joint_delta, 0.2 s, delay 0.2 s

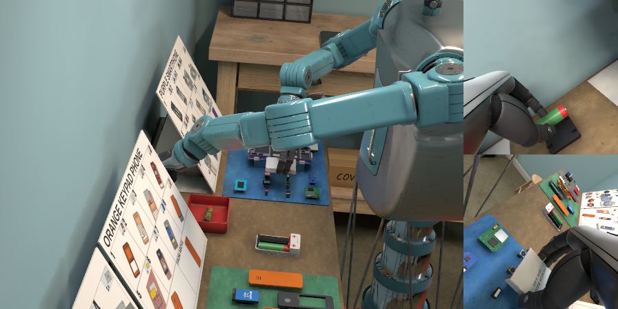R joints 30 54 -54 130 60 -58 -29, 316 -127 70, 14 -1 -99, 5 100 0, 53, tips 15 13 124, 21 81 125, 4 81 125. L joints 84 11 -113 66 -137 40 -91, 619 32 55, 6 -16 -98, -100 3 -7, 4, tips 15 -34 124, 16 -62 125, 6 -44 65. Torso joints 355. Base. Camera 478 1565 961, -2 -89 -46, -100 -2 6

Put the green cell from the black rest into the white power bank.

R500500500500500500500486t503543487i499471493m500484496 L502505502516492516516496t501490497i502510497m500499499 B500500500
